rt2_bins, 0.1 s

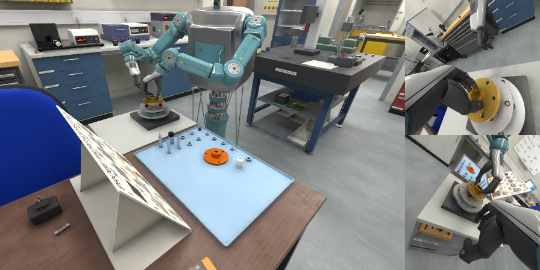R 462 -260 114, 0 1 -100, 53 85 0, 30, tips 16 16 107, 16 78 108, 6 44 74. L 522 -72 128, 1 1 -100, -51 86 0, 30, tips 15 -26 124, 24 -72 125, 7 -71 125. Base. Camera 1172 682 514, -70 -48 -53, -58 81 3

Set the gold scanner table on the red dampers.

0 128 128 128 128 128 128 176 128 128 128 128 128 128 128 128 128 127 128 127 128 128 128 213 128 128 128 128 128 128 128 128 128 128 128 128
